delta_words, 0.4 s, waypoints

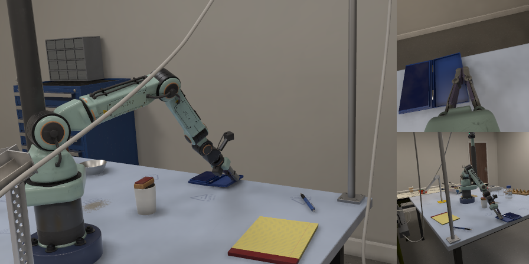R 86 434 1382, 46 67 59, 83 -9 -55, 1. Camera 1211, -1 20 98, 100 6 0

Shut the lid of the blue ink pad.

R left 21 up 38 away 15 tipnear 21 tipright 30 close 1
